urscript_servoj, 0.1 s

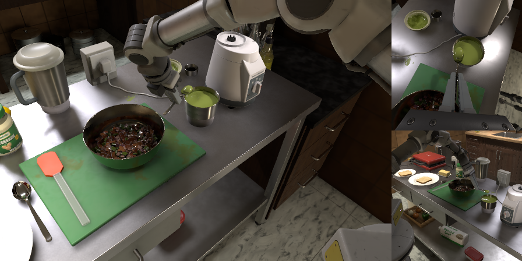R joints -49 62 11 64 -47 58 -73, 492 460 125, 45 -22 -87, -44 -90 0, 6. Torso joints 430. Camera -145 390 621, 72 1 -69, 6 -100 5
servoj([-0.8597, 1.0804, 0.1841, 1.1225, -0.8201, 1.0184, -1.2732])
rq_move(237)
set_torso([0.430])

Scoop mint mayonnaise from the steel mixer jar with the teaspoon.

servoj([-0.9350, 1.0916, 0.1969, 1.0918, -0.7935, 1.0834, -1.2179])
rq_move(254)
